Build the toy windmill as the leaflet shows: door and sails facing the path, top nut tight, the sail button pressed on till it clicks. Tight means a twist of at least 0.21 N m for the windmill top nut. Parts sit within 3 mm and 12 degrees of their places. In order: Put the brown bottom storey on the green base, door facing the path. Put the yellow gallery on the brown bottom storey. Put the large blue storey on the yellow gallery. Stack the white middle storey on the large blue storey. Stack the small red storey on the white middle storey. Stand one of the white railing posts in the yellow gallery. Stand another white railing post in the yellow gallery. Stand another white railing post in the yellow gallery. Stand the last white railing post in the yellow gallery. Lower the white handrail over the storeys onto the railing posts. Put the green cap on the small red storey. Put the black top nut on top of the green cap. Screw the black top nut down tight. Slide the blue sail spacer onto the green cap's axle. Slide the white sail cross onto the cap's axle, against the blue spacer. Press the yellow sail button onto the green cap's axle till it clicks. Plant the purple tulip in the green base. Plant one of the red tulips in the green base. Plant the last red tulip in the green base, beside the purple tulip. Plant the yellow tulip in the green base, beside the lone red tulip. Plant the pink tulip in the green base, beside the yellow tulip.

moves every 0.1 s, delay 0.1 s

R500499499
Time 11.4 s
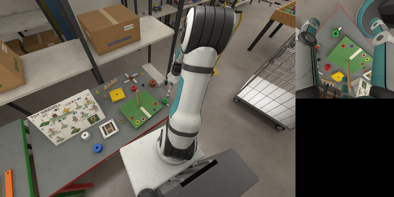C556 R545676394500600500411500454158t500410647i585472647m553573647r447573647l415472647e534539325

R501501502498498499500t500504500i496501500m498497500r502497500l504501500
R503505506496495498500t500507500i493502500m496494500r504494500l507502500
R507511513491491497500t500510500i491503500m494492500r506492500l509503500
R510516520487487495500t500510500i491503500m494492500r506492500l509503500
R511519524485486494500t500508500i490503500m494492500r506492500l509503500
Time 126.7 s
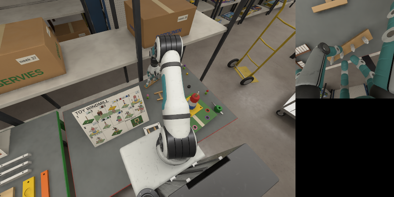C556 R514700440500600500433500575028t500478647i613464629m513518647r487518647l388464630e523574360

hold
hold
hold
hold
hold
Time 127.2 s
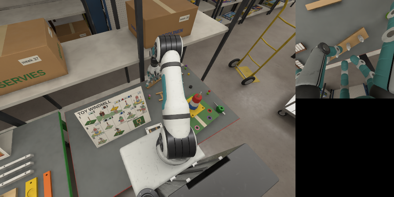C556 R513700440499600500433500575028t500478647i613464629m513518647r487518647l388464630e520574360

hold
hold
hold
R496507498
R491516497
R492520497500499499500
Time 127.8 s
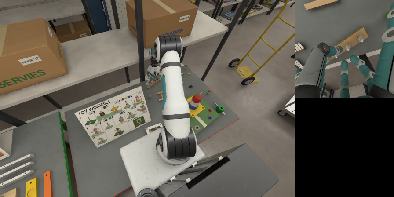C556 R512702440499600500433500575028t500478647i613464629m513518647r487518647l388464630e520575361

R497518498
R500515499
R501511499
R501505499
hold
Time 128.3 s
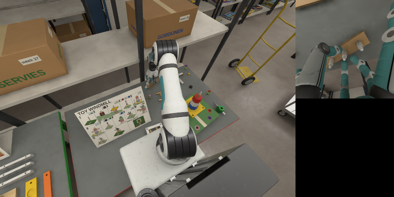C556 R510711439500600500433500574028t500478647i613464629m513518647r487518647l388464630e518581363

hold
Rt500502500m498498500r502498500l499500499
Rt500506500m496495500r503496500
Rr503496500
Rt500506500m496495500r504495500
Rt500506500m496495500r504495500l498499498
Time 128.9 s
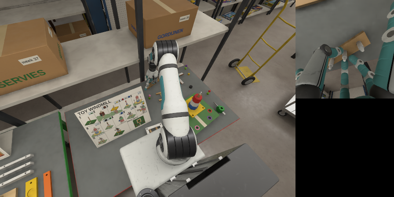C556 R510712439500600500433500574020t500483647i613464629m510514647r489515647l389464631e519581363

Rt500506499m496495499r504495499
Rt500506499m496494499r504495499
Rt500502499m499498499r501498499
Rt500505497i498500502m497496497r503496497l500500499
Rt500508495i494502505m495494495r505494495l503501503
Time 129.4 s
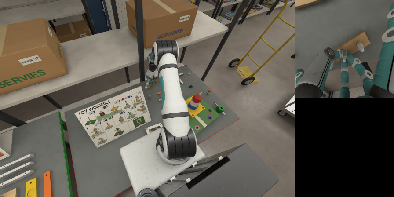C556 R510712439500600500433500574009t500488648i613464629m507510648r492511648l388464630e519581363

Rt500510494m494493494r505493495l506502505
Rt500509495i494502505m495493495l506502505
Ri494502505l506502505
Ri494502505l506502505
Ri494502504
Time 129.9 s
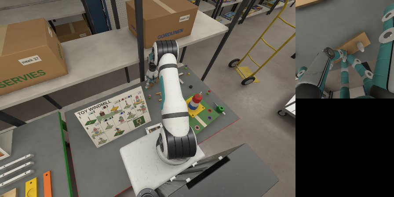C556 R510712439500600500433500574007t500489646i605466636m507509647r493510647l396466637e519581363

R500498499i494502504
R501493499i493502504m495494496
R501486499i493502504
R501479499
R501473499500501500500i495501502
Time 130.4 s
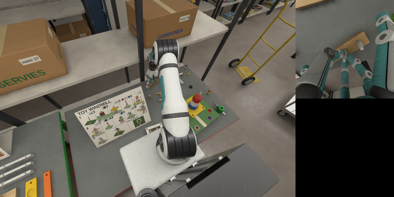C556 R510709439500600500433500574007t500489646i595469642m507509647r493510647l400468640e519579362

R503469496500508500500
R506468491501515500500i497501501
R511473484501522499500
R516480478500527498500
R519487473500529498500
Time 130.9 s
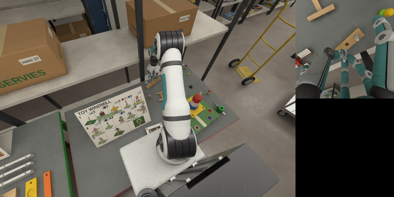C556 R513694435501600501450499586007t500489646i590471645m507509647r493510647l400468640e520567356

R521490470500529499500
R522493468500529499500
R522495467500529498500
R522496467499529498500
R523496468500529499500
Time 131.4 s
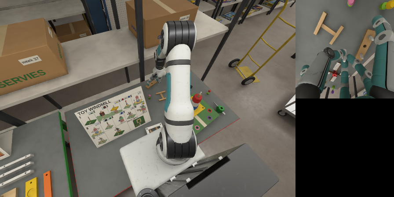C556 R524689419504600500503500600007t500489646i590471645m507509647r493510647l400468640e525555346

R523496467500528499500
R523496466500528498500
R523496466500529498500
R522496467501529499500
R522495467501529499500
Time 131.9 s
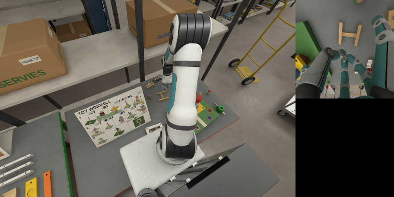C556 R537687401506600498555499584007t500489646i590471645m507509647r493510647l400468640e530547337

R522495467501529498500
R521495467501529498500
R520495469501529498500
R518494471501528498500
R516493473502528498500
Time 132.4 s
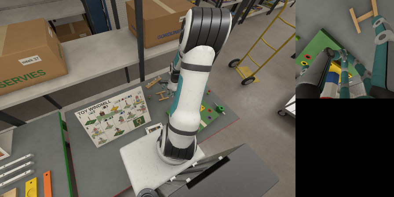C556 R548685384507600497590495542007t500489646i590471645m507509647r493510647l400468640e534540327

R513490475503529498500
R511488477503528499500
R507489483503523499500
R504492490502518498500
R504501495501510499500
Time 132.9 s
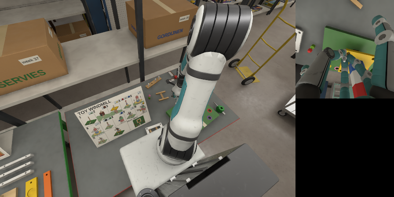C556 R554680372508600499599492492007t500489646i590471645m507509647r493510647l400468640e535535316

R505509497
R504509498
hold
hold
hold
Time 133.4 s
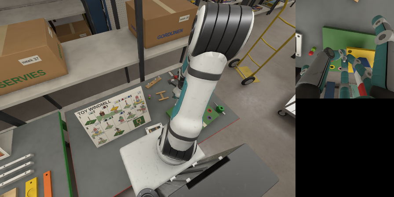C556 R556682370509600499598491483007t500489646i590471645m507509647r493510647l400468640e536535317

R509502499500501499500
R517505499
R518507499
R515507498
R509508498
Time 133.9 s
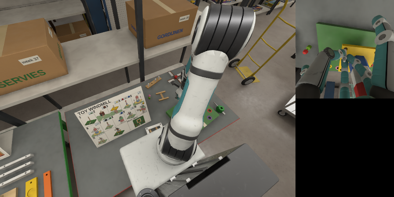C556 R562685370509600498598490482007t500489646i590471645m507509647r493510647l400468640e539536319

R503508499
R501505499
hold
hold
hold
hold
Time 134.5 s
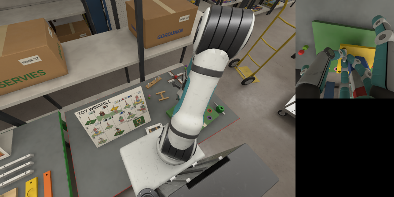C556 R564688370510600498598490483007t500489646i590471645m507509647r493510647l400468640e541538322

R499500499500499500500
R498501499
R499502500
R500502500
R500502500
R500502499
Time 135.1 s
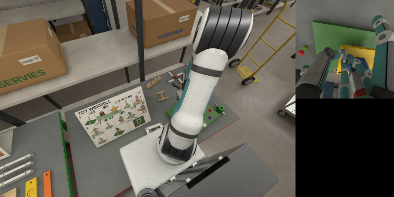C556 R564689370510600498598490483007t500489646i590471645m507509647r493510647l400468640e541538322

R500502499
R500502500
R500502500
hold
R500501499
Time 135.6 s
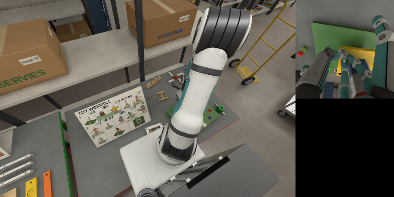C556 R564690370510600498598490483007t500489646i590471645m507509647r493510647l400468640e541539324

hold
Rt500509495m494495497r505494496
hold
Rt500507496m496496497r504495497
Rt500502499m499498499r501498499
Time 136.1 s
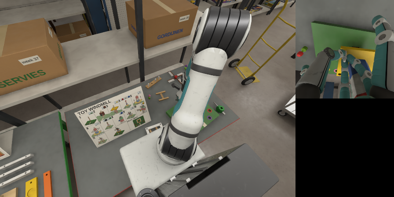C556 R564690370510600498598490483007t500489646i590471645m506509647r493510647l400468640e541539324

Rt500499500m500500499r500500499
Rm501500500r500501500
Rt500499500m501501500r500501500
Rr499501500
Rt500497500m502503500r498502500
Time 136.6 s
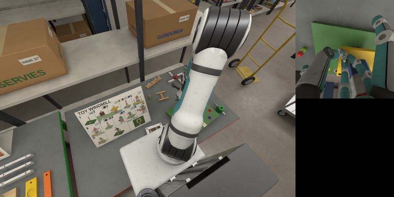C556 R564690370510600498598490483011t500487647i590471645m508510647r492512647l400468640e541539324

Rt500494500i508498496m504506500r496505500l496499497
Rt500493500i513496493l493498495
Ri513496492m503504500l493498495
Rt500498500i512496491l493498494
Ri510496492l495498495
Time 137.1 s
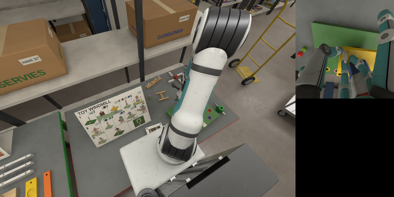C556 R564690370510600498598490483024t500480647i601468639m511516647r488516647l395466636e541539324

hold
Ri505498496
Ri503499497
hold
hold
R500491500
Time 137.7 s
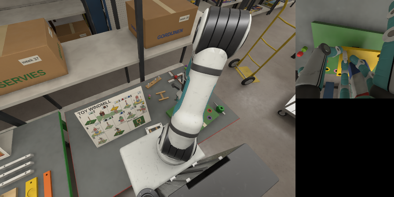C556 R564690370510600498598490483025t500479647i612463630m512517647r488517647l394465635e541539324

R497482500i501500500
R485477501
R474478503500499500500
R468483508499493500500
R469490512498485501500
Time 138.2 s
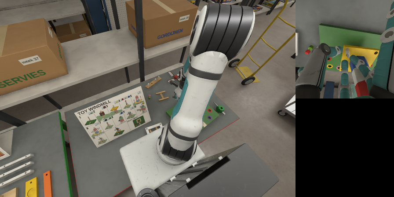C556 R557682371510600499598490484025t500479647i613463629m512517647r488517647l394465635e536535317

R473496516497478502500
R478501520497473502500t500499500m501501500
R481505525497471502500r499501500
R483507528497471502500t500499500
R485508531497471502500
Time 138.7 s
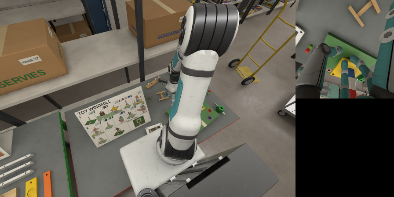C556 R543680381509600497596492526026t500479647i613463629m513517647r488517647l394465635e531537321

R486509532498472503500
R486511533499472503500
R486512535499471502500
R486513535499471502500
R487513535499471502500
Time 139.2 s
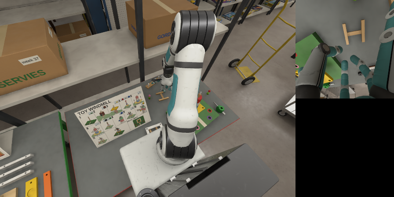C556 R535686399507600497569498573028t500478647i613463629m513518647r487518647l394465635e529545336

R488512536500471502500
R487512535500471502500
R487512535500471502500
R488512535500471502500
R489511534500471502500
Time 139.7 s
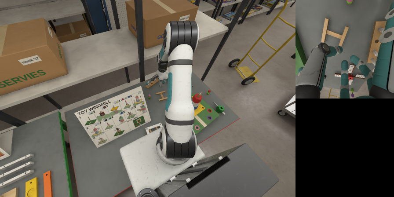C556 R528694419505600498520501598028t500478647i613463629m513518647r487518647l394465635e526558349

R488510534501471502500
R488508533501471502500
R488506531501471501500
R489500528501472501500
R491495524501473501500
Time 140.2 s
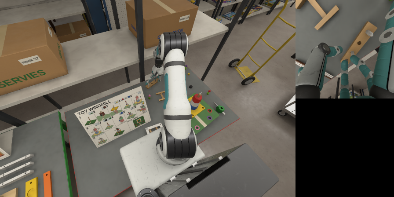C556 R521699438502600499465501594028t500478647i613463629m513518647r487518647l394465635e524572359

R494493517500476501500
R497495510500482501500
R499504505500490501500
R500511501
R500509499
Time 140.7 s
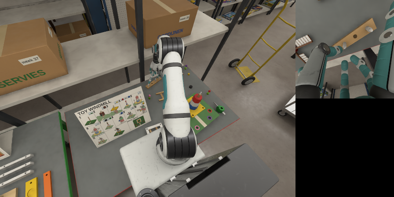C556 R518698446500600500433501574028t500478647i613463629m513518647r487518647l394465635e523578362

hold
R500499499
hold
R500501499
R500508500
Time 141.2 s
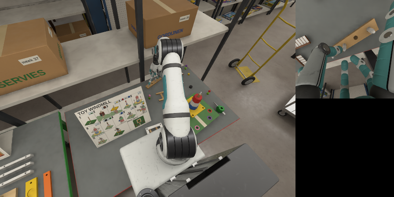C556 R518701446500600500433500574028t500478647i613463629m513518647r487518647l394465635e523580363

R501516500
R501520500501500500500
R501519499
R501514499
R501510499
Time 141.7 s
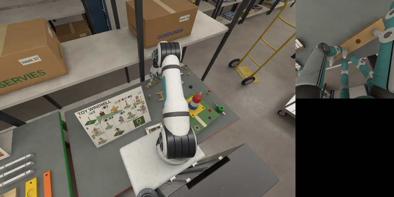C556 R518710447500600500433500574028t500478647i613463629m513518647r487518647l394465635e523585365

R500505499
hold
hold
Rt500502500m498498500r502498500l493498494
Rt500506500m496495500r504495500
hold
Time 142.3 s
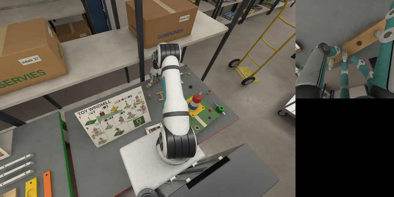C556 R518712447500600500433500574027t500479647i613463629m513517647r487517647l393465634e523587366

Rt500506499m496494499r504495499
Rt500506499m496494499r504495499
Rt500505500r503495500
Rt500504501m497496500r503496500
Rt500501499m498498499r501498499
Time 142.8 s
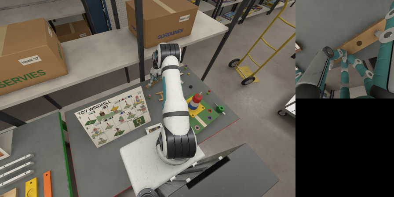C556 R518712447500600500433500574010t500487647i613463629m508510647r492511647l387463629e523587366

Rt500505496i498501502m497496496r503496496l502501502
Rt500508494i495502505m495494495r505494495l505502505
Ri493502506l507502506
Ri493502506l507502506
Ri494502505l506502505
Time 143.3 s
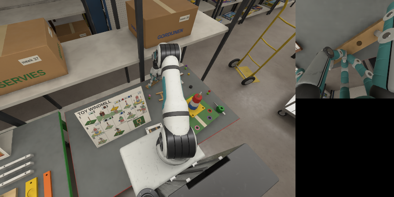C556 R518712447500600500433500574008t500488646i609465633m507509646r493510646l391465633e523587366

Ri494502505l506502505
hold
R500498499
R500492499
R500485499
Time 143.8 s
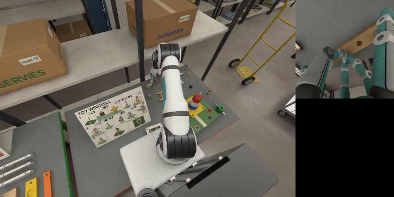C556 R518712447500600500433500574008t500488646i601467639m507509646r493510646l399467639e523587366

R500478499
R500473498500502500500
R502471497500509500500
R505472495499517500500
R510477492499524500500
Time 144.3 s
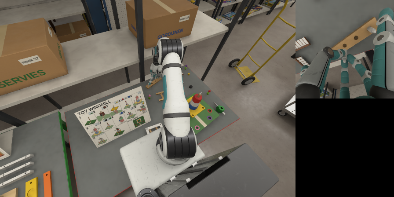C556 R519701446500600501437500578008t500488646i601467639m507509646r493510646l399467639e523579362

R513483490499528500500
R515488488498530500500
R517491487498530500500
R518493486499530500500
R519495485499530499500
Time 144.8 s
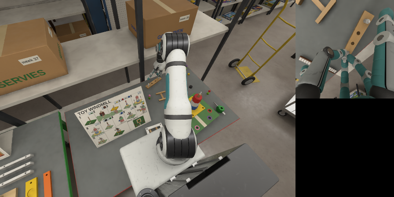C556 R526692441500600498484502599008t500488646i601467639m507509646r493510646l399467639e527571358

R519495485498529499500
R520495484498529499500
R521495484498530499500
R522496484498530499500
R522496484499530499500
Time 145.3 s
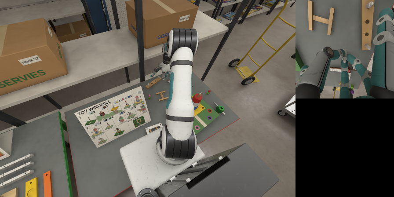C556 R536690433500600495540504592008t500488646i601467639m507509646r493510646l399467639e532565355

R521496483499529498500
R521496483498529498500
R521497484498530498500
R522497484498530498500
R522496483499529498500
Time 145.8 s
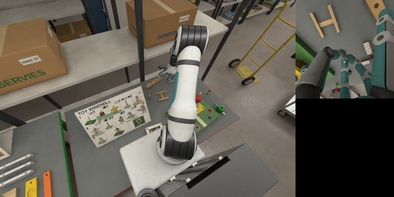C556 R548689424499600493583505555008t500488646i601467639m507509646r493510646l399467639e537561351

R521497483499529498500
R520497483499530498500
R520497483499530497500
R521498482498529497500
R521497482498529498500
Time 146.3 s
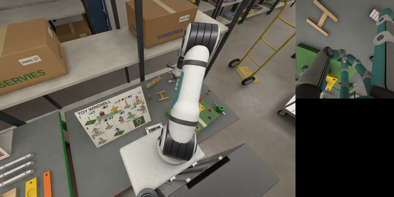C556 R559687415499600491600502502008t500488646i601467639m507509646r493510646l399467639e542557346

R521497482499530498500
R520497482499530497500
R519497482499529497500
R519495484499529497500
R520495484499530497500
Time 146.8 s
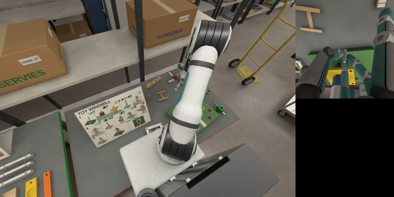C556 R570686406497599490585497448008t500488646i601467639m507509646r493510646l399467639e548554342

R520496485499530497500
R519496485499529497500
R518494485499529496500
R517492486499529496500
R515490488499530497500
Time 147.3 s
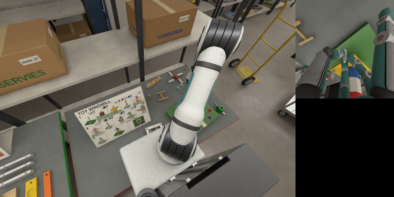C556 R581684398497599490544492410008t500488646i601467639m507509646r493510646l399467639e552551337

R513489490500529497500
R510489493500525497500
R506492495500520497500
R503501494500511498500
R500510492
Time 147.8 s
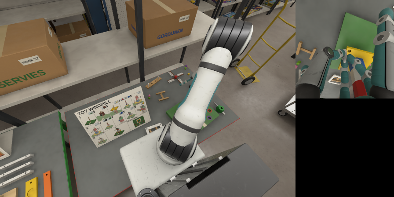C556 R587679394498600491495490401008t500488646i601467639m507509646r493510646l399467639e553549333

R499509494
hold
R500499499500500500500
hold
R500500498
R498503491
R497506483i499500501m496495497r504493496l501500501
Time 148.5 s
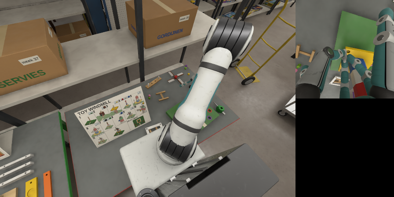C556 R587683392498600490492490401008t500488646i601467639m507509646r493510646l399467639e554549334

R497507482501500500500
R497508486
R498509491
R499508496
R499505499
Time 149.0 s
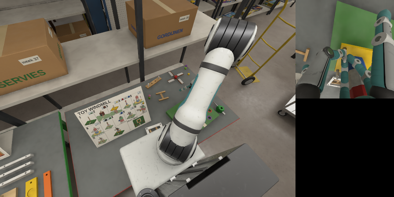C556 R586687385498600491492491401008t500488646i598468641m507509646r493510646l401468641e555548332

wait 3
R500499499
hold
R500500499
hold
R500501499
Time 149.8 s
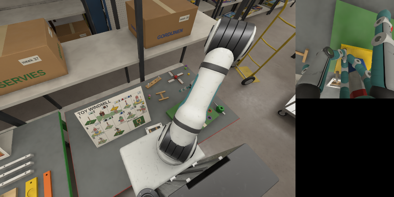C556 R586689385498600491492491401008t500488646i598468641m507509646r493510646l402468641e555549333

R499501499r505494495
R499502499
R500502499
R501502499
R500502499
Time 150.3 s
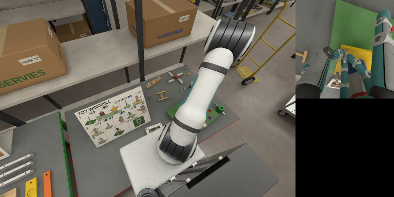C556 R586690385498600491492491401007t500488646i598468641m507509646r493510646l402468641e555550333

hold
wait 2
Rt500504498i501500500m498498498r502497498l499500500
Rt500499500m500499500r500499500
Rm500501500r500501500
Rm500501500r500501500
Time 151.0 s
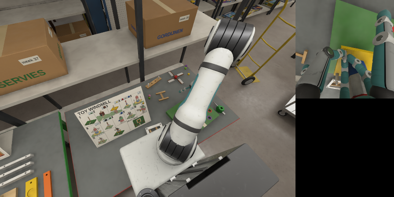C556 R586691385498600491492491401009t500487646i598468641m507509647r492510646l402468641e556550334

Rt500500499i499500501m501501500r500501500l501500501
Rt500499500m501501500r499501500l500500501
Rt500495500i501500500m503504500r497504500l499500500
Rt500493501i507498495m504506500r496505500l493498495
Rt500495500i506498496l494498496
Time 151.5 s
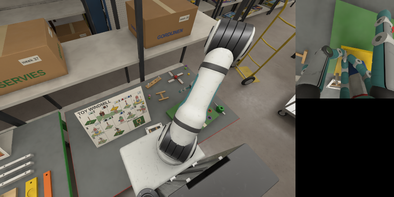C556 R586691385498600491492491401014t500485646i598468641m509511647r491512646l401468641e556550334

Ri510497492l494498495
Ri508497493l494498495
Rl493498494
Ri505498495l493498494
hold
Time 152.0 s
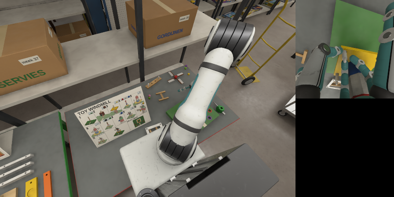C556 R586691385498600491492491401025t500480646i609464632m512516647r488516647l392465633e556550334

hold
R500490500
R501481503
R503476515
R504477527500498500500
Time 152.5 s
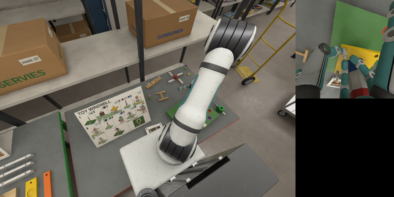C556 R586687386498600491492491401025t500480646i612463629m512516647r488516647l387464629e555548332

R502483531500491500500
R499490529501483501500
R493496524501476502500
R487500518501472502500t500498501m501501500r499501500
R482502515502471502500
